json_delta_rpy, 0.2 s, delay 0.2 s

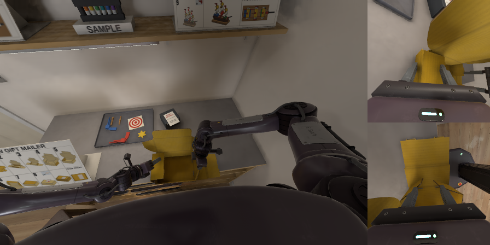R 334 -129 883, -4 0 -100, -100 6 4, 57. L 378 121 883, 53 -53 -66, -5 -80 60, 58. Base. Head -9 54. Camera 126 -10 1589, 57 -9 -81, -15 -99 0

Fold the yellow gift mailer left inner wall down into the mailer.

{"right": {"position": {"x": -0.4, "y": -0.5, "z": -0.4}, "grip": 0.53}}
